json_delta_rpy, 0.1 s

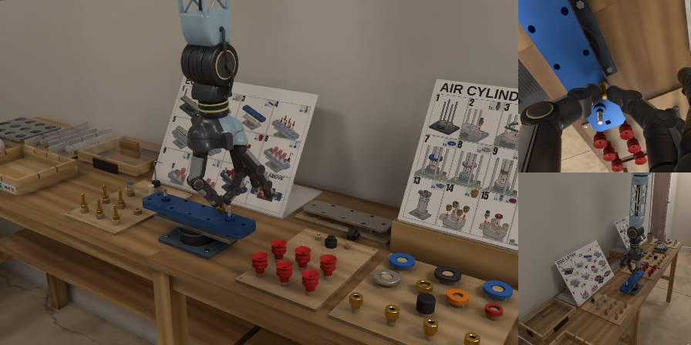R 628 -53 892, 5 -3 -100, 86 -50 6, 3, tips 0 -15 175, 30 95 176, 0 11 178, -30 95 177. Base. Camera -279 -722 1381, 79 50 -36, 53 -85 -1

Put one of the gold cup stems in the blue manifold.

{"arm": {"position": {"x": -0.5, "y": 0.1, "z": -0.7}, "grip": 0.00}}
